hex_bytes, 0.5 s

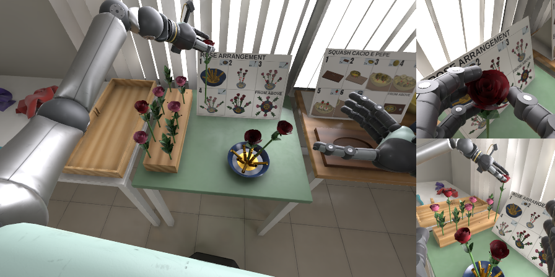R 288 331 286, -73 7 68, 67 -14 73, 126, tips 0 -75 145, 23 74 147, 0 74 147, -23 74 147. L -11 362 689, 64 54 55, 64 3 -77, 42, tips 0 32 145, 23 -13 147, 0 -28 146, -23 -11 146. Base. Camera 739, 0 80 60, 100 0 0

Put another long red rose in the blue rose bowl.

7FF8037FC8008008000008008008008008008008008008008008008007DED928DC4737CD942C85800800800800800800800800800800800800800800800
